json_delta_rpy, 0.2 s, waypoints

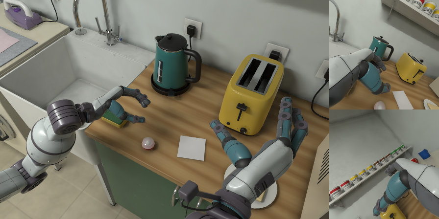R 646 -385 1314, 87 49 -12, 49 -78 39, 119, tips 21 -13 152, 30 130 154, 6 130 155. L 742 -41 1042, 38 -78 -50, -92 -37 -13, 48, tips 22 -24 153, 30 -93 155, 6 -93 154. Camera 264 -407 1721, 57 33 -75, 51 -86 0

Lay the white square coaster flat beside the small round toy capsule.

{"right": {"position": {"x": 0.0, "y": -0.3, "z": -0.1}, "rotation": {"roll": 0.0, "pitch": 0.0, "yaw": 0.1}}, "left": {"position": {"x": 5.0, "y": -49.5, "z": -22.2}, "rotation": {"roll": 4.4, "pitch": 1.3, "yaw": 3.6}, "grip": 0.39, "thumb": {"thumb_x": 0.0, "thumb_y": 1.0, "thumb_z": 0.0}, "index": {"index_x": 0.0, "index_y": 2.0, "index_z": 0.0}, "middle": {"middle_x": 0.0, "middle_y": 1.0, "middle_z": 0.0}}}
